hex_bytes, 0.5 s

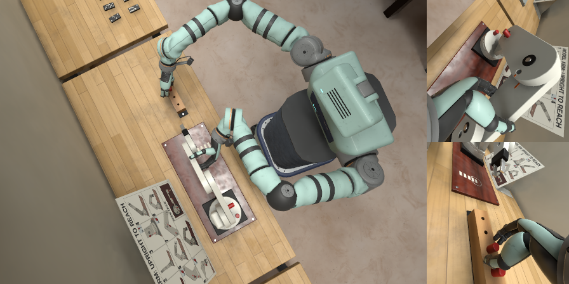R -178 1199 397, 0 100 0, -37 0 -93, 32, tips 13 17 104, 18 62 105, 4 62 105. L -59 1047 79, -88 1 -47, -25 -85 46, 58, tips 11 -4 104, 17 -74 105, 3 -74 105. Base. Camera 2055, 0 99 14, 100 0 0

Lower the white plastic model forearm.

8068027FB8008008009808008008008008008008008008007ED7FF8027EF8087E327680D8DD8057FD7467FF7F776F804800800800
